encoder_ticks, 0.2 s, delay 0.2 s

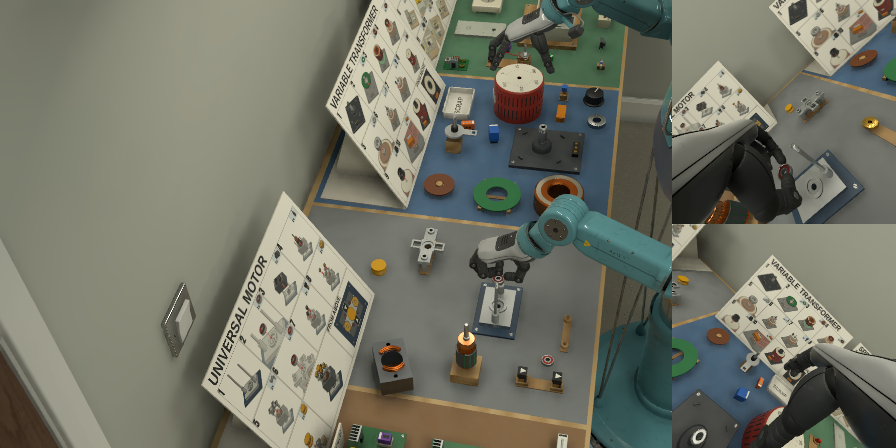R joints 9 18 -15 125 7 -91 22, 419 -209 1048, 0 0 -100, 100 0 0, 96, tips 15 -12 123, 21 106 124, 4 106 125. L joints -7 30 -9 114 15 -63 22, 392 289 942, 0 -1 -100, -100 -1 0, 8, tips 16 -30 107, 18 -62 109, 7 -45 64. Torso joints 487. Base. Camera 262 1402 2280, 25 -65 -72, -96 -26 -10
2147,2249,1881,3470,2131,1008,2296,96,15,-12,123,21,106,124,4,106,125,1971,2385,1942,3343,2218,1328,2300,8,16,-30,107,18,-62,109,7,-45,64,487,0,0,2048

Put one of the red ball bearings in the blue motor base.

2147,2249,1881,3470,2131,1008,2296,96,15,-12,123,21,106,124,4,106,125,1969,2350,1916,3227,2180,1438,2286,0,16,-32,105,18,-57,106,7,-45,64,487,0,0,2048
